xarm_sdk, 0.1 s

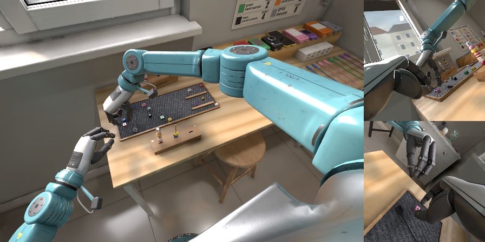R 585 -36 36, 0 0 -100, 4 100 0, 9, tips 15 30 124, 15 64 125, 7 43 74. L 519 21 55, 50 -64 -59, -54 30 -78, 2, tips 15 -38 124, 21 -55 125, 4 -56 125. Base. Camera 165 -36 525, 52 -29 -80, -49 -87 0
right.set_servo_cartesian([584.9, -35.5, 36.2, -180.0, -0.2, 177.5])
right.set_gripper_position(76)
right.move_thumb(15.0, 30.2, 124.0)
right.move_index(15.2, 64.3, 125.2)
right.move_middle(6.6, 43.0, 74.2)
left.set_servo_cartesian([519.3, 21.4, 55.0, -126.8, -11.3, -133.8])
left.set_gripper_position(21)
left.move_thumb(14.8, -38.1, 124.2)
left.move_index(21.0, -55.3, 125.3)
left.move_middle(4.2, -55.6, 125.4)
base.move(0.0, 0.0, 0.0)

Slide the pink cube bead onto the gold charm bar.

right.set_servo_cartesian([584.7, -35.6, 25.7, -180.1, 0.0, 177.9])
right.set_gripper_position(79)
right.move_thumb(15.1, 30.2, 124.0)
right.move_index(15.2, 64.4, 125.1)
right.move_middle(6.5, 43.1, 74.3)
left.set_servo_cartesian([519.3, 21.5, 55.0, -126.8, -11.3, -133.9])
left.move_thumb(14.6, -38.5, 124.3)
left.move_index(21.0, -55.5, 125.4)
left.move_middle(4.3, -55.9, 124.9)
base.move(0.1, -0.2, 0.0)
